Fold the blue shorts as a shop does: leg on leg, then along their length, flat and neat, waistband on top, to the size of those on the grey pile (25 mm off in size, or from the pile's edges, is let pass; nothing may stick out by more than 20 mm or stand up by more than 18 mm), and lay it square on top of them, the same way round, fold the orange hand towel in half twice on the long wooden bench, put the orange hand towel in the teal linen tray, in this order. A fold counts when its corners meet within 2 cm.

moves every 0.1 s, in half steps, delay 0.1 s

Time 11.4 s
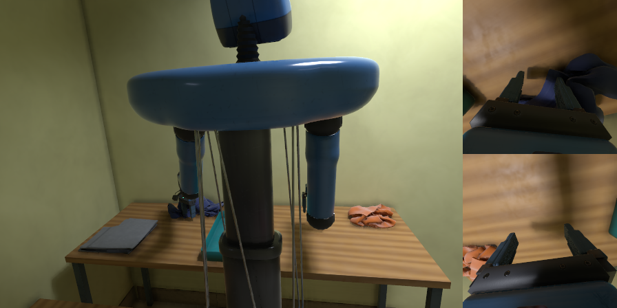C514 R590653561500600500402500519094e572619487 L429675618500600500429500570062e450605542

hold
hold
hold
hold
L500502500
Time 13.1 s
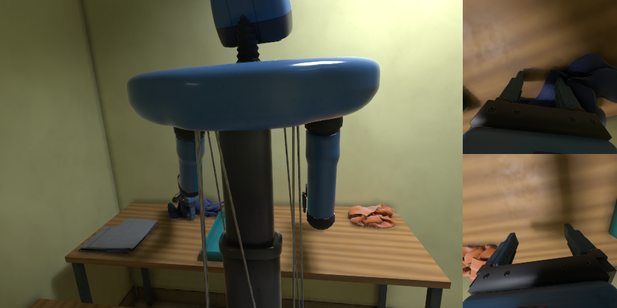C514 R590653560500600500402500519094e572619487 L429678619499600501428498570062e450604543

hold
L501502498498500499500
hold
L500502500
L500502500498500499473
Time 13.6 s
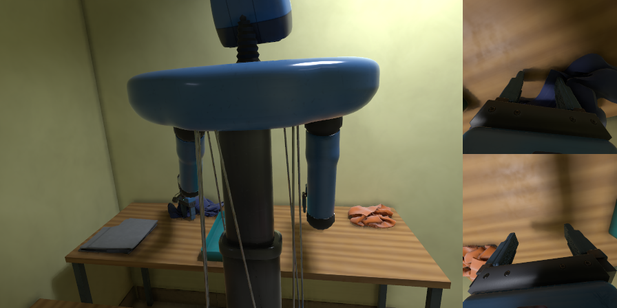C514 R590653560500600500402500519094e572619487 L429678619499600501428499570062e450604543

hold
hold
hold
hold
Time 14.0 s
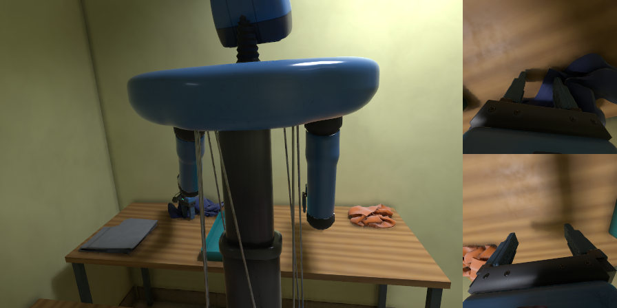C514 R590653561500600500402500519094e572619487 L429678619500600500428500570046e449604543

hold
L500502500
hold
L500502500
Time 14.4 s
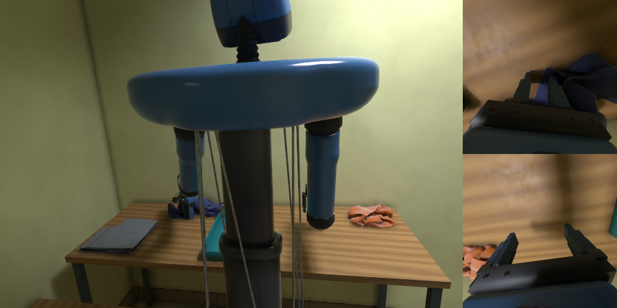C514 R590653561500600500402500519094e572619487 L429678619500600500428500570035e449603544

L501504498
hold
hold
L500504500500500500483
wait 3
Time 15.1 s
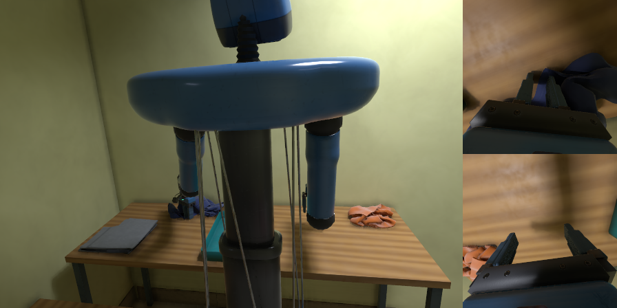C514 R590653560500600500402500519094e572619487 L429679619500600501428499570021e449603543

hold
hold
L501504498
hold
hold
L501506498
hold
hold
L501504498497500500482
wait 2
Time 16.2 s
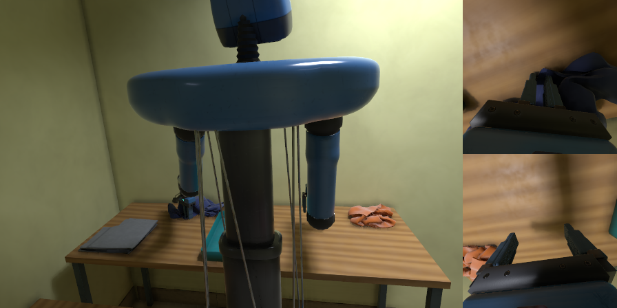C514 R590653560500600500402500519094e572619487 L429679619499600501428499570018e449603544

hold
hold
L500506497
hold
L500504497
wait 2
L500506497
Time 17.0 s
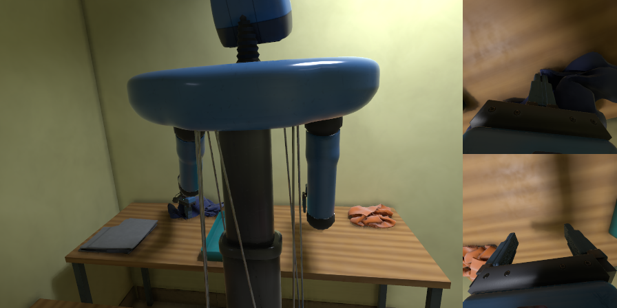C514 R590653560500600500402500519094e572619487 L429679620499600500428499570002e449603544

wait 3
L500496500500502500500
L501488498501502498500
L503472500504504498500
L503456500506506499500
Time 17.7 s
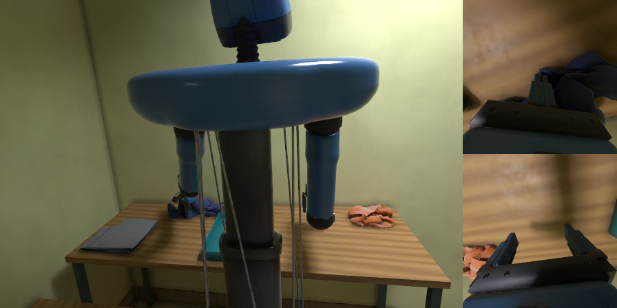C514 R590653561500600500402500519094e572619487 L429677619500600501429499571002e450604543

L503446500506506499500
L504442501506506499500
L507440501506508499500
L508436503508510499500
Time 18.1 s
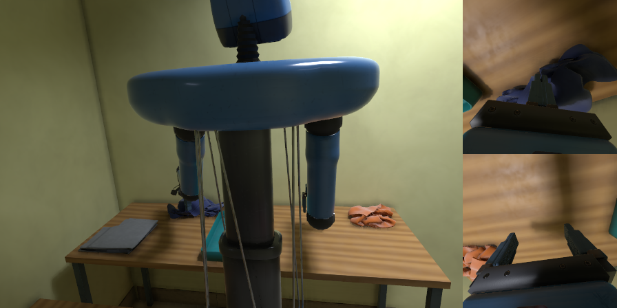C514 R590652560500600500402500519094e572619487 L430665620500600506433496574002e451606539

L508436503512514501500
L508436503516518505500
L511438506519520505500
L515440507519520505500
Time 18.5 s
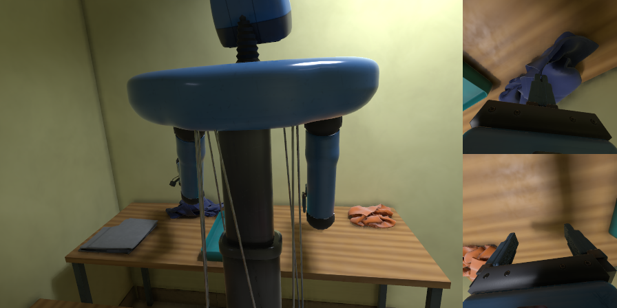C514 R590653561500600500402500519094e572619487 L432651620499599517442486580001e452609536

L514438508521522506500
L512438507521522506500
L513438505521522506500
L515438507521522506500
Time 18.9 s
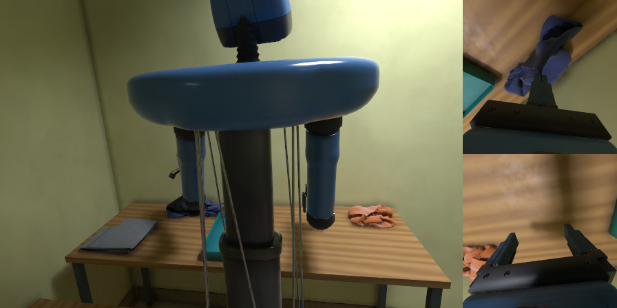C514 R590653561500600500402500519094e572619487 L435637622499595532457471585001e453611532

L515438507519520508500
L515436507519520508500
L515434507521520506500
L512434507521518506500
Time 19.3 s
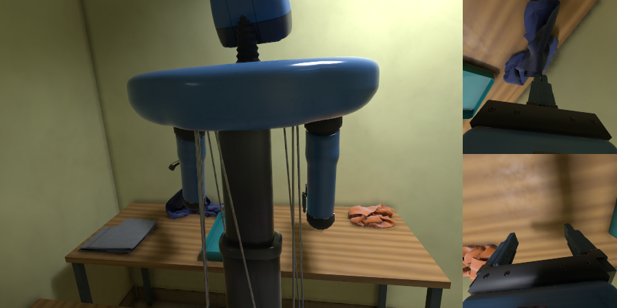C514 R590653561500600500402500519094e572619487 L438623623500589546472456585001e454612530

L509436505521516509500
L509434505520514510500
L508434503520512510500
L508434503521512512500
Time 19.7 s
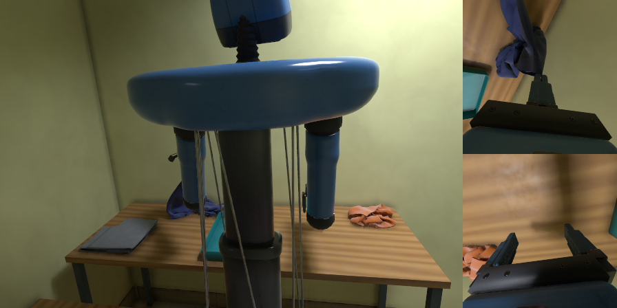C514 R590653561500600500402500519094e572619487 L440610625501582558484443581001e454612529

L508434503521512512500
L509434502523512510500
L509432502523512510500
L509432502520512510500
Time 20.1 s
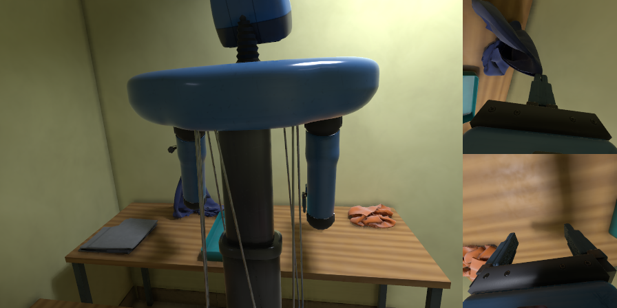C514 R590653561500600500402500519094e572619487 L442594625500570572498428570001e455612530

L508436499518512509500
L507446498517510508500
L504462501512508507500
L502478501508504503500
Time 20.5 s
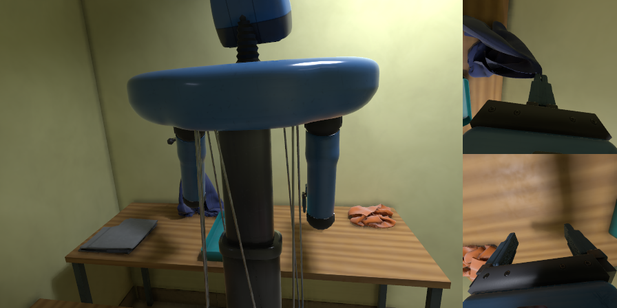C514 R590653561500600500402500519094e572619487 L444583625502561579508421561001e454611532

L500488500504502501500
hold
hold
hold
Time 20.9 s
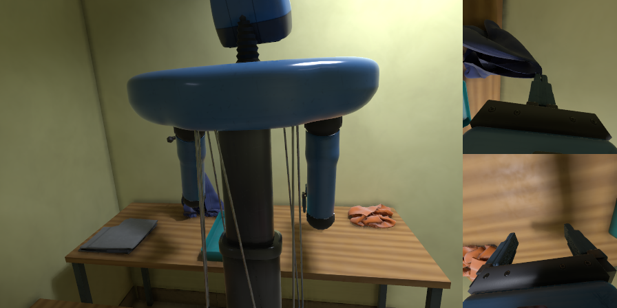C514 R590653561500600500402500519094e572619487 L444580626503558581510419558001e453611532

hold
hold
hold
hold
